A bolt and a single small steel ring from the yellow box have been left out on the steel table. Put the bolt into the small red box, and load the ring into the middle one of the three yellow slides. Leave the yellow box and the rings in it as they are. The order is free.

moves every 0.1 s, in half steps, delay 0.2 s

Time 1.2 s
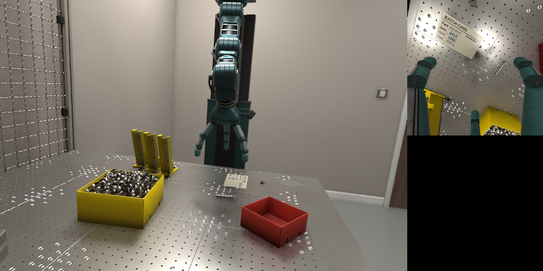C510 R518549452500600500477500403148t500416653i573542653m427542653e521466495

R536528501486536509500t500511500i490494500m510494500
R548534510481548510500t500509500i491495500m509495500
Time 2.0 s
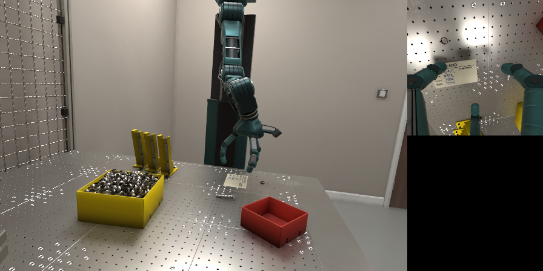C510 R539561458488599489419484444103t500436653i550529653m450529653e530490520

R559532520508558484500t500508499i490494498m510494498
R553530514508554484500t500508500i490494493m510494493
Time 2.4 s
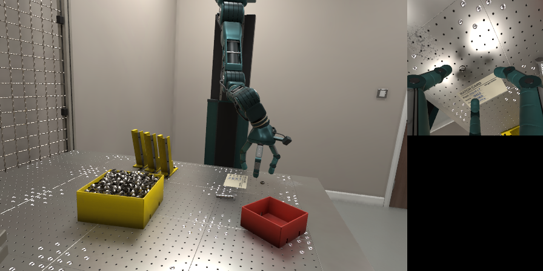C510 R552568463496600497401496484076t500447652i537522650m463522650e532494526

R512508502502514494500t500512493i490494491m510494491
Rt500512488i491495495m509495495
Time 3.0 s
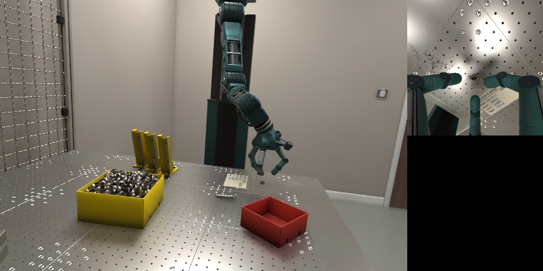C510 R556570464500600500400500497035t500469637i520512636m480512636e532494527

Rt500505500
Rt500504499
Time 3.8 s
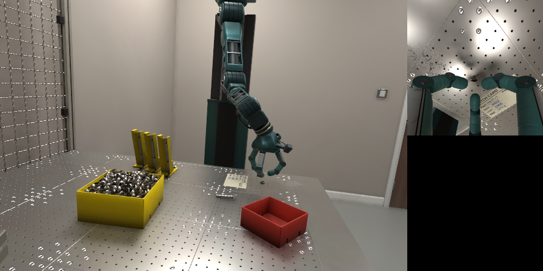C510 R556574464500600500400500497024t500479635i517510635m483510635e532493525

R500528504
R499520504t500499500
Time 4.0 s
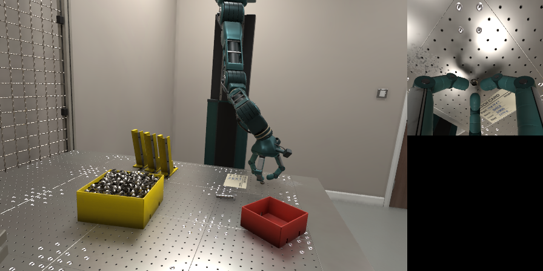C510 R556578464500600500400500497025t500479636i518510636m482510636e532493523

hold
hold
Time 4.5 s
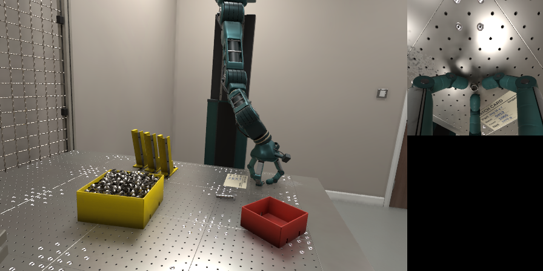C510 R556580465500600500400500497027t500478636i519511637m481511637e533492522

Rt500505500i496497500m504497500
Rt500504500i496497500m504497500
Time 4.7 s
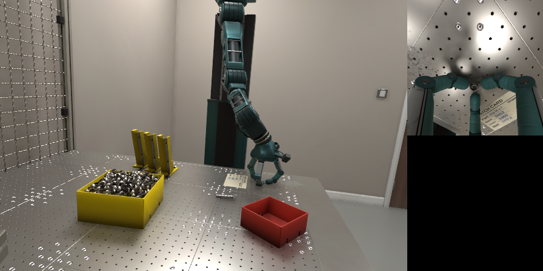C510 R556580465500600500400500497022t500481637i517510637m483510637e533492522

Rt500504500i496497500m504497500
Rt500504500i496497500m504497500
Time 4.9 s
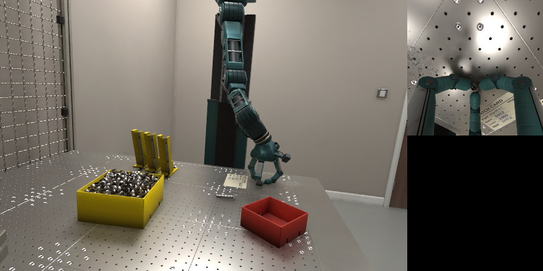C510 R556580465500600500400500497015t500484637i514508637m486508637e533492522

Rt500504500i495497500m502499500
Rt500501499i498499498m502499498
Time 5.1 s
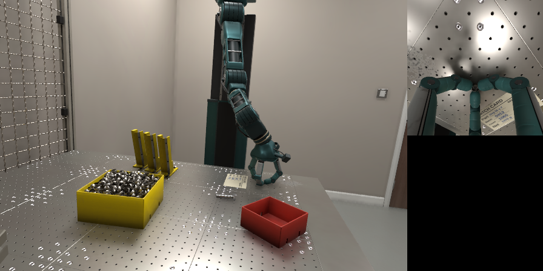C510 R556580465500600500400500497011t500486637i512507637m488507637e533492522

Rt500502497i496498496m505497496
hold
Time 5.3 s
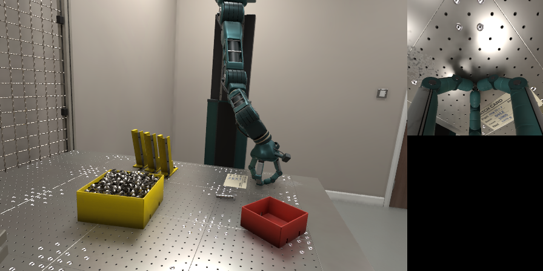C510 R556580465500600500400500497010t500487637i511507637m488507637e533492522

Rt500501498i497498497m504498497
hold
hold
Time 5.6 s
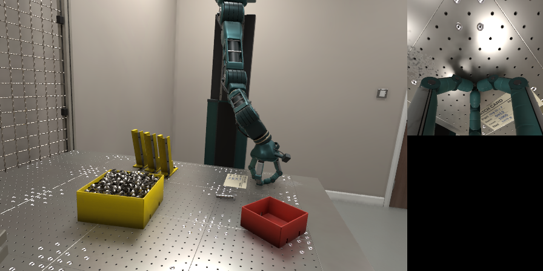C510 R556580465500600500400500497010t500487635i511506636m488507636e533492522

R500492500t500501500
R500484500
R500472500
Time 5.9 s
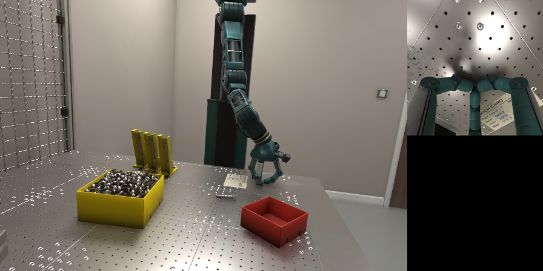C510 R556580465500600500400500497010t500487635i511507636m488507636e532492523

R501462498
R502462501
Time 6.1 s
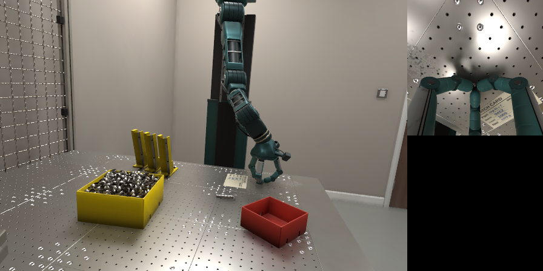C510 R556578465500600500400500497010t500487636i511507636m488507636e532493525

R499468502t500502499i496498497
R499482502m504497497
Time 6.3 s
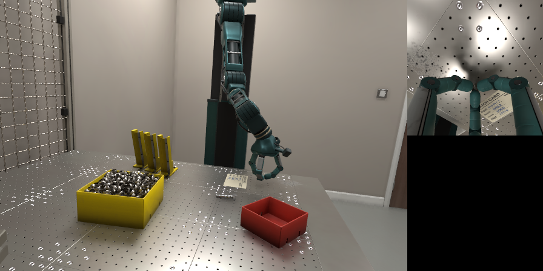C510 R556573464500600500400500497010t500487636i511507636m489507636e532494526

hold
hold
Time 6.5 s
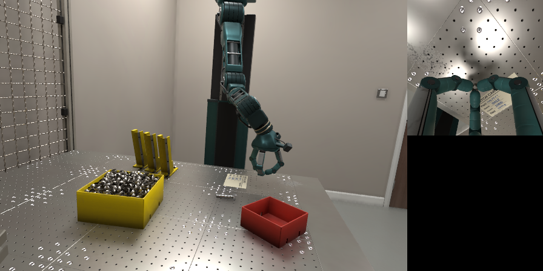C510 R556570465500600500400500497010t500487636i511507636m488507636e532495528

hold
R481504495492494505500i495497497m505497497
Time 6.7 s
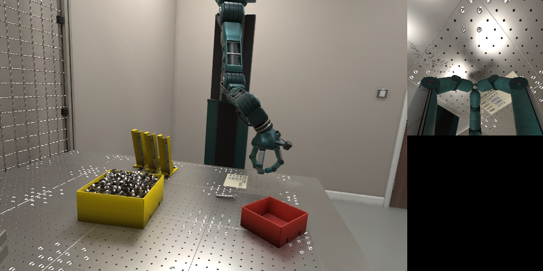C510 R556570465500600500400500497010t500487636i511507636m489507636e532495528

R456506492482486512500
R428506492473478520500
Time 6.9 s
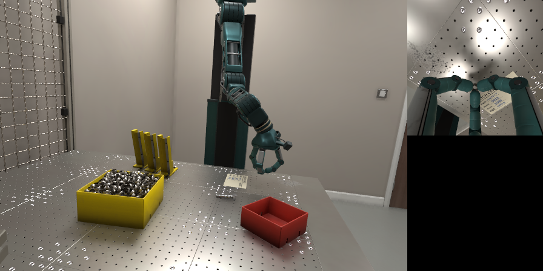C510 R554570464499600498400499495010t500487636i511507636m489507636e532495528

R409506493468472526500
R397500495466466532500
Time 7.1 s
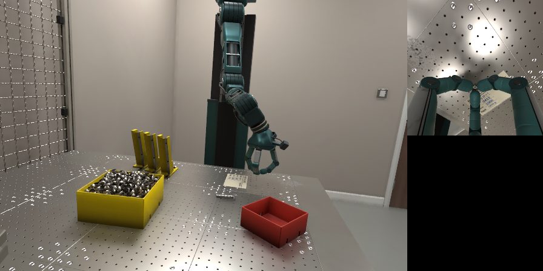C510 R547571463492599488401491488010t500487636i511506636m489507636e530497532

R393492499467462536500
R395484507470462540500
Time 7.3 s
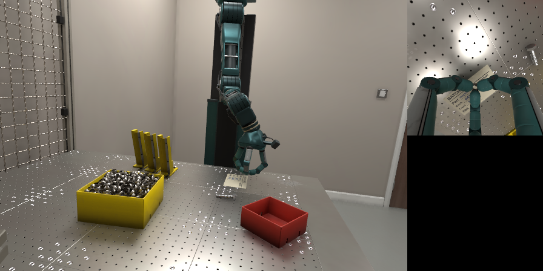C510 R535571462484595474405478478010t500487636i511506636m489507636e528499537

R398478514473460541500
R404472521478460545500
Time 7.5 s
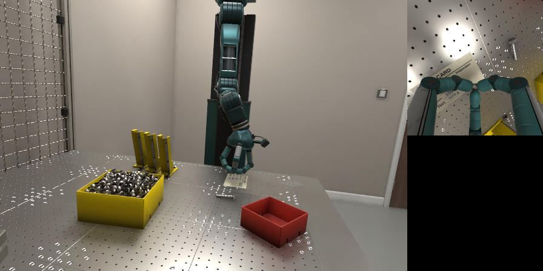C510 R524569462476589460413462468010t500487636i511506636m489507636e527501544

R408470529482458547500
R414466533488458547500
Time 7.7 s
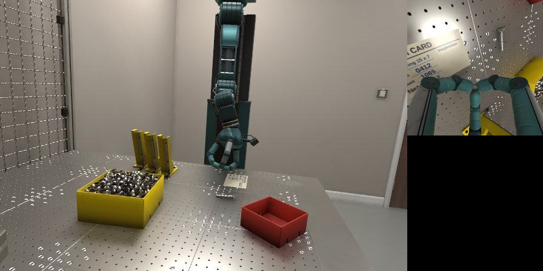C510 R513566464469580449426446460010t500487636i511506636m489507636e526503551

R418466539494460549500
R423466543502460550500
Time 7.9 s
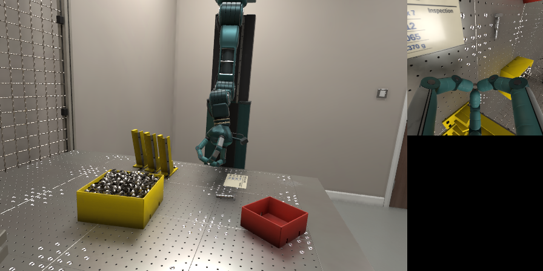C510 R504562467466572440443433452010t500487636i511506636m489507636e527504558

R428468547508460550500
R434472549514462548500
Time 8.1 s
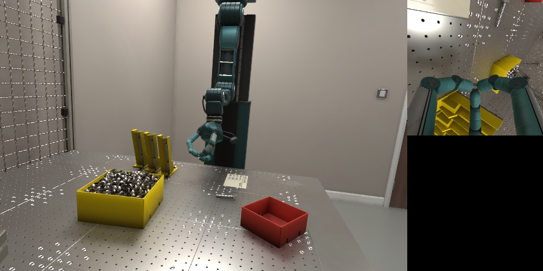C510 R495558472463565434464424445010t500487636i511507636m489507636e528504563

R438478551518462548500m505497496
R439484552523462545500
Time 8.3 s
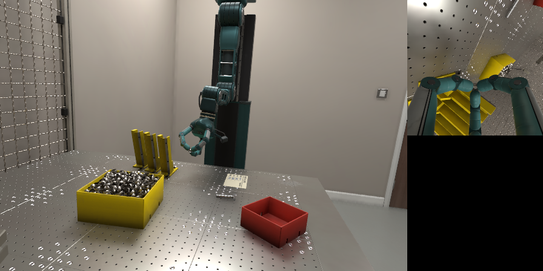C510 R488555477462562432486423438010t500487636i511507636m489507636e529504568

R440490550528464543500
R442498546535466542500
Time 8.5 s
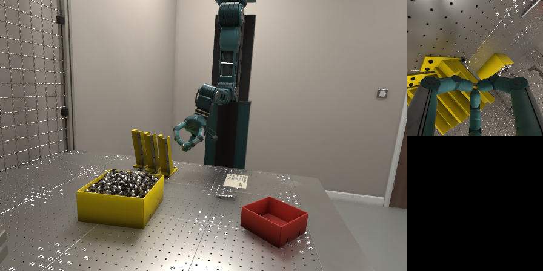C510 R481553483462561431509428431010t500487636i511507636m489507636e531504571

R444506539538468540500
R447514531538470534500
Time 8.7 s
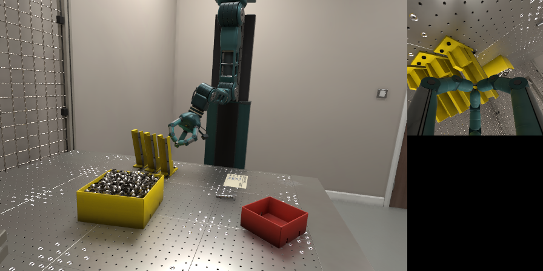C510 R475553488461564434528440425010t500487636i511507636m489507636e531504572

R448516523538472530500
R460514515530480522500
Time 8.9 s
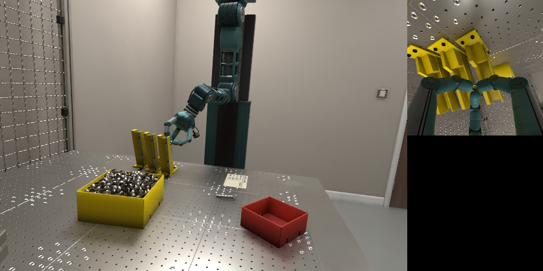C510 R469554492460568438544455422010t500487636i511507636m489507636e531504571

R473512509520486514500i495497496
R485508505512494507500
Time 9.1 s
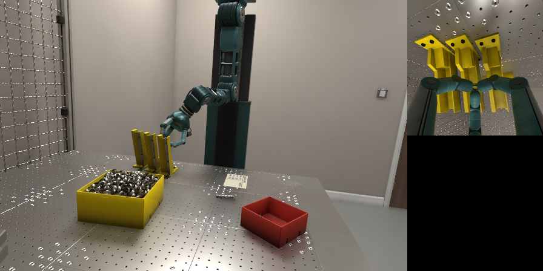C510 R465556494460572443554469422010t500487636i511507636m489507636e531504569

hold
hold
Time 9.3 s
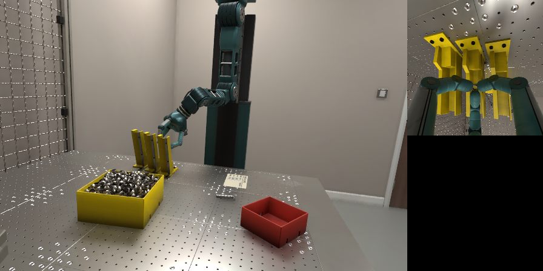C510 R463557494459573446558475422010t500487636i511507636m489507636e530504568

R500500500499500502500
R500500500
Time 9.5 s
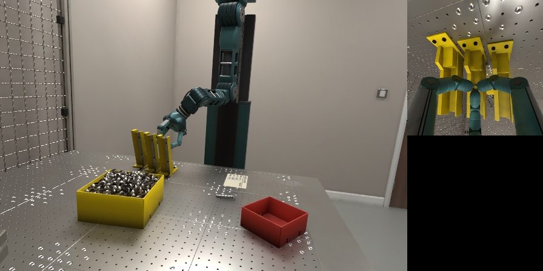C510 R463557494459574446557475422010t500487636i511507636m489507636e530504568

hold
R501502498
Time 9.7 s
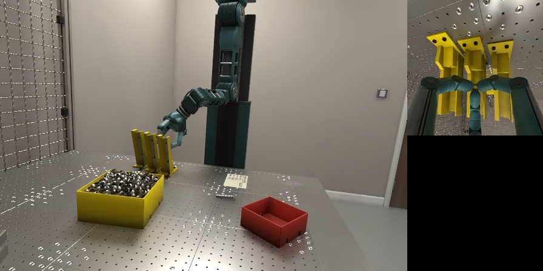C510 R463557494458573446558475422010t500487636i511507636m489507636e530504568

R496512488
R490522477
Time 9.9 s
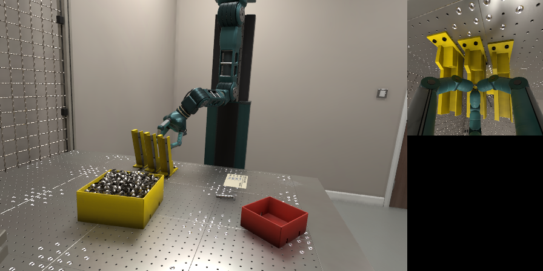C510 R463557494458573446558475422010t500487636i511507636m489507636e530504568

R487526472
R487524472
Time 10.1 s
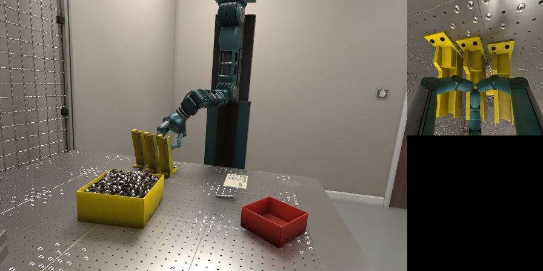C510 R462560492458573446558475422010t500487636i511507636m489507636e529504566

R489520479
R491514484
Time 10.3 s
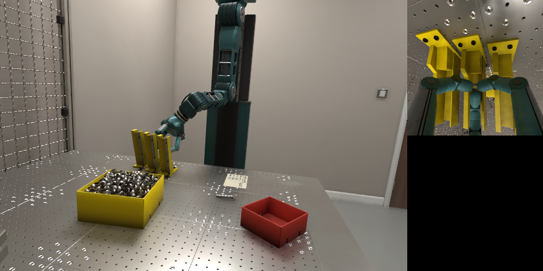C510 R460562489458573446558475422010t500487636i511507636m489507636e527504563

R495506492
Rt500501500i496498497m504497497
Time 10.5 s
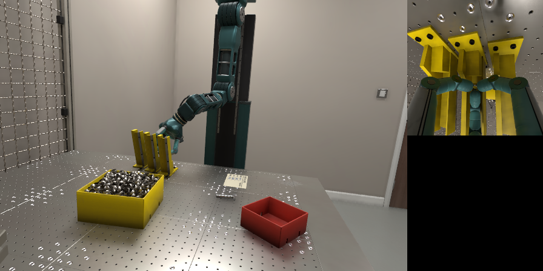C510 R459564487458573446558475422010t500487636i511507636m489507636e525504561

Ri499499499m501499499
Rt500499500i501500500m499500500
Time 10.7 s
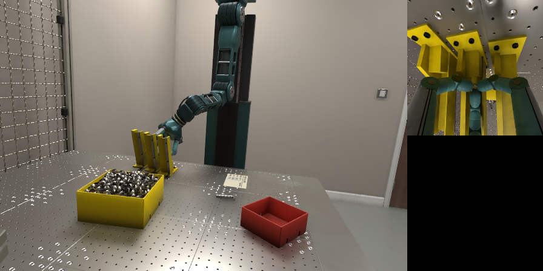C510 R459564487458573446558475422010t500487636i511507636m489507636e525504560

Rt500498500i501501500m499501500
Rt500497500i502501500m498501500
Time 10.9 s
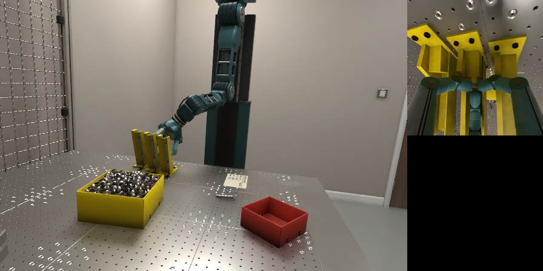C510 R459564487458573446558475422010t500487636i511507636m488507636e525504560

Rt500496500i504502500m496502500
hold
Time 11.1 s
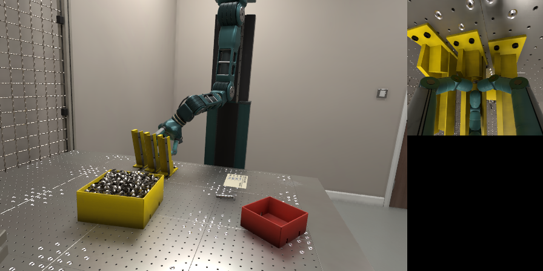C510 R459564487458573446558475422012t500486636i512507636m488507636e525504560

hold
hold
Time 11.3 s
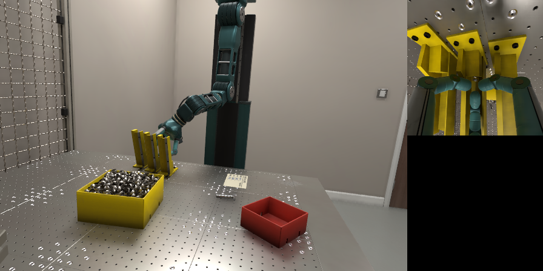C510 R459564487458573446558475422018t500483636i515508636m485509636e525504560

hold
R509488514
R519474529t500497500i503502500m498501500
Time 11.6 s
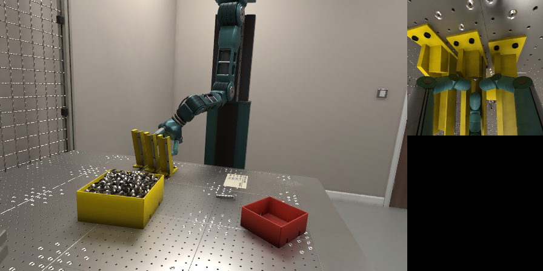C510 R459564487458573446558475422019t500482636i515509636m484509636e525504560

R530454527497496501500t500493500i506504500m494503500
R538438513497490503500
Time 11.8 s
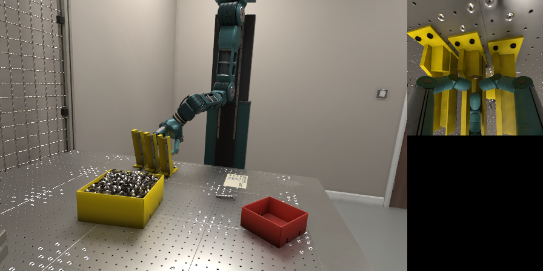C510 R461562490458573446558475422020t500481636i516509636m484509636e527504564

R544428476493480506500
R545424440491474507500
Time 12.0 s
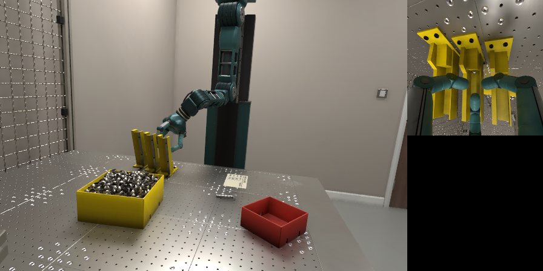C510 R465555491459572444561475424030t500476636i520512636m480511636e530504568

R547426424493470508500
R551432419497468507500
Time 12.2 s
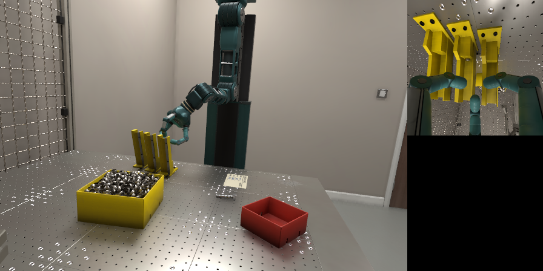C510 R469549487462570439566475429032t500475636i521512636m479512636e530504570

R553444411508464507500
R554458403519460507500
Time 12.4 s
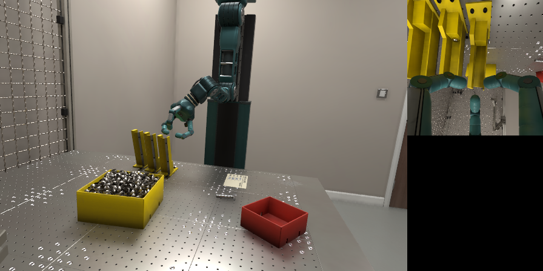C510 R476539477469567433576476440033t500475636i522512636m479512636e529504566

R556466399528458506500
R557468398533458504500
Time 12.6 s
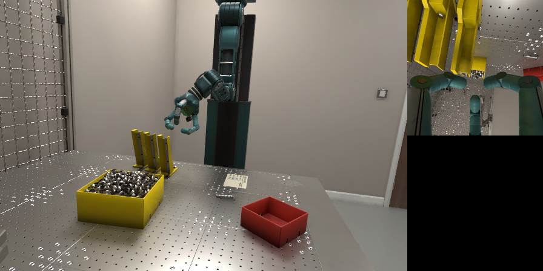C510 R482534466476571434585482450033t500475636i522512636m479512636e527504558

R560464401537458504500
R564456407541456505500
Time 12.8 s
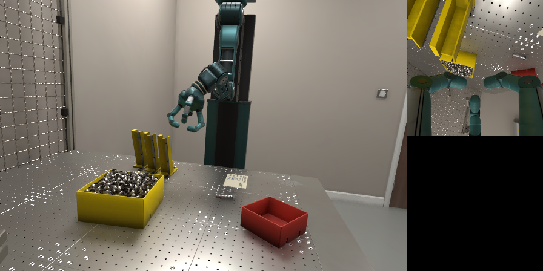C510 R488531456485578440592489462033t500475636i522512636m479512636e525502546

R567442416543456506500
R569432426543456506500
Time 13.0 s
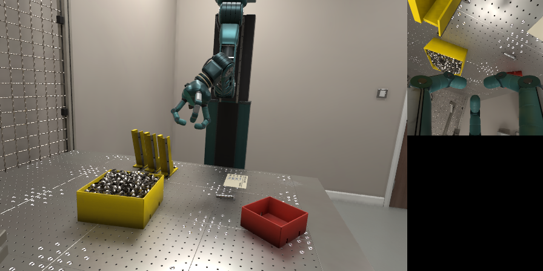C510 R495527445492587451597496477033t500475636i522512636m479512636e525497532

R571422439541456505500
R568414451542458503500
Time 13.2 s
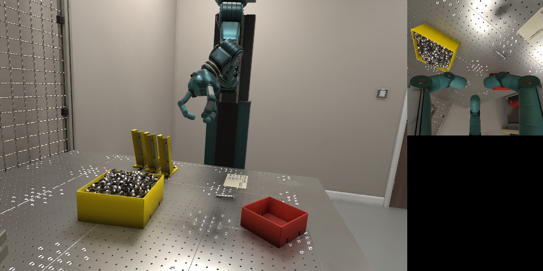C510 R503520438497593464600501492033t500475636i522512636m479512636e526490518

R561410464539460504500
R554414476533464502500
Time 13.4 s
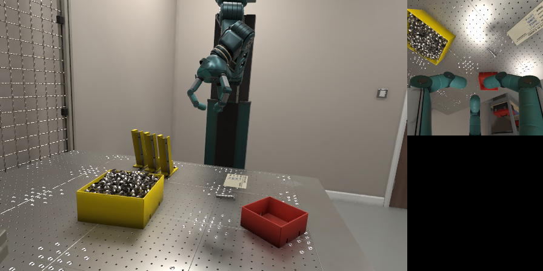C510 R510511433500598479600502508033t500475636i522512636m479512636e528480507

R542430486525474501500
R526450493516482502500
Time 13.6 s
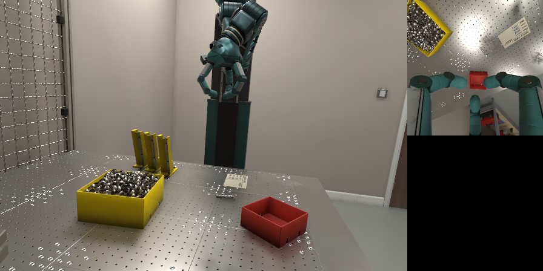C510 R516502430500600492597501522033t500475636i522512636m479512636e531472499

R513476499508490501500
hold
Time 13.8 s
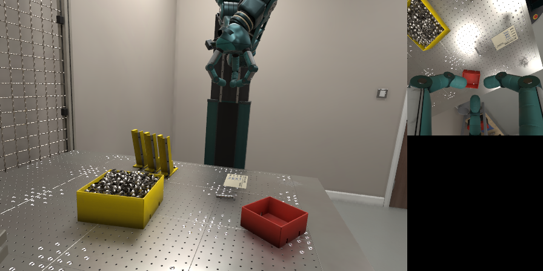C510 R520496429500600499596500529033t500475636i522512636m479512636e533466495

R498500499
hold
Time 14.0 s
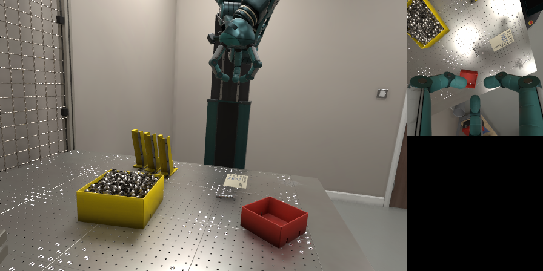C510 R520495429500600500595500531033t500475636i522512636m479512636e533465494

hold
R500504500
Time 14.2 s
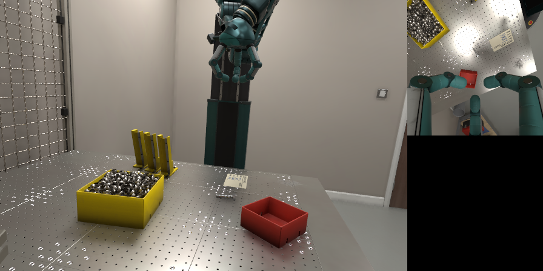C510 R520495429500600500595500531033t500475636i522512636m479512636e533465494

R500512500e500512500
R500520500e500522500
